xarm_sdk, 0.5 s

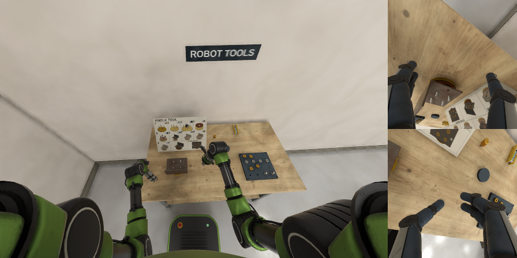R 493 -109 182, 36 -17 -92, 51 -78 35, 30, tips 0 -24 145, 12 23 147, -12 23 147. L 447 306 97, 13 -22 -97, 86 50 0, 126, tips 0 75 145, 12 -74 147, -12 -74 147. Base. Head 0 52. Camera 108 1 1005, 62 0 -78, 0 -100 0
right.set_servo_cartesian([493.2, -108.5, 181.6, 159.2, -11.5, 37.5])
right.set_gripper_position(202)
right.move_thumb(0.0, -24.0, 145.4)
right.move_index(11.5, 23.2, 146.7)
right.move_middle(-11.5, 23.0, 146.8)
left.set_servo_cartesian([446.8, 306.1, 97.0, 179.9, 15.1, 120.3])
left.set_gripper_position(850)
left.move_thumb(0.0, 75.2, 145.4)
left.move_index(11.5, -74.1, 146.5)
left.move_middle(-11.5, -74.1, 146.5)
base.move(0.0, 0.0, 0.0)
head.move(0.0, 51.6)

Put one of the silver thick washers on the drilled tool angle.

right.set_servo_cartesian([514.3, -209.4, 183.8, 167.8, -10.9, 11.8])
right.set_gripper_position(206)
right.move_thumb(0.0, -24.6, 145.4)
right.move_index(11.5, 23.7, 146.8)
right.move_middle(-11.5, 23.8, 146.9)
left.set_servo_cartesian([446.8, 305.9, 97.1, 179.9, 15.1, 120.3])
